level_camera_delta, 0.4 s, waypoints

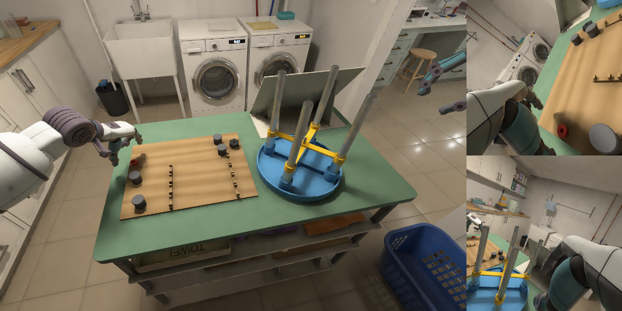R 490 266 452, -37 92 15, -49 -33 81, 41, tips 21 27 153, 30 88 155, 6 89 154. L -392 547 555, -22 96 16, -44 4 -90, 67, tips 21 -1 155, 24 -120 155, 8 -57 117. Base. Head 6 46. Camera 618, 0 72 70, 100 0 0

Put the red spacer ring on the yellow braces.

R500500500t500500500i500500500m500500500 L500500500500500500518t500515497i497491497m501502476
